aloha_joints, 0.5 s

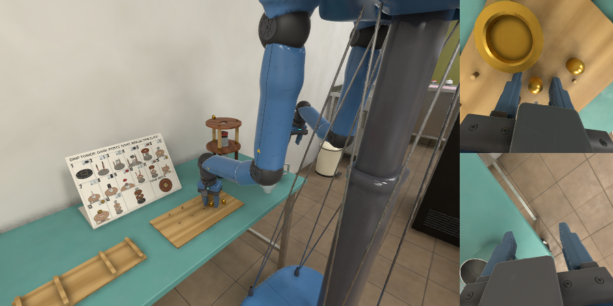R joints 26 -1 105 2 -89 -8, 447 -386 166, 25 -8 -97, -30 -95 0, 65. L joints 2 -3 83 7 -75 -59, 418 199 23, 8 -12 -99, -83 -56 0, 42. Torso joints 759. Base. Camera -312 683 662, 71 -57 -41, -62 -78 1
[0.027, -0.059, 1.448, 0.122, -1.316, -1.034, 0.45, 0.453, -0.020, 1.841, 0.035, -1.559, -0.146, 0.69, 0.759, 0.000, 0.000, 0.000]

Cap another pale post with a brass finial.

[0.027, -0.059, 1.450, 0.121, -1.318, -1.033, 0.00, 0.453, -0.020, 1.841, 0.035, -1.559, -0.146, 0.69, 0.759, 0.000, 0.000, 0.000]
